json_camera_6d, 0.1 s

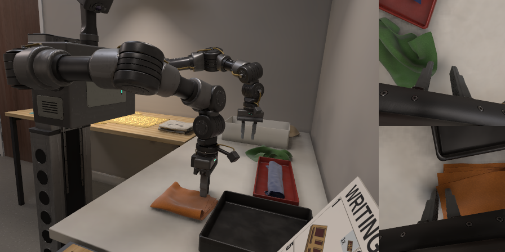R 47 202 778, -5 97 22, -31 19 -93, 15. L 264 47 1141, -6 97 22, -99 -8 11, 34. Base. Camera 1161, 5 -97 -22
{"right": {"position": [0.047, 0.202, 0.778], "rotation": [0.948, 0.117, -0.296, -0.314, 0.193, -0.929], "gripper": 0.015}, "left": {"position": [0.264, 0.047, 1.141], "rotation": [-0.126, 0.209, -0.970, -0.990, -0.081, 0.112], "gripper": 0.034}, "base": [0.000, 0.000, 0.000]}

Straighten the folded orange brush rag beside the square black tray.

{"right": {"position": [0.046, 0.202, 0.776], "rotation": [0.948, 0.116, -0.297, -0.315, 0.195, -0.929], "gripper": 0.011}, "left": {"position": [0.264, 0.047, 1.141], "rotation": [-0.126, 0.209, -0.970, -0.990, -0.081, 0.111], "gripper": 0.034}, "base": [0.000, 0.000, 0.000]}
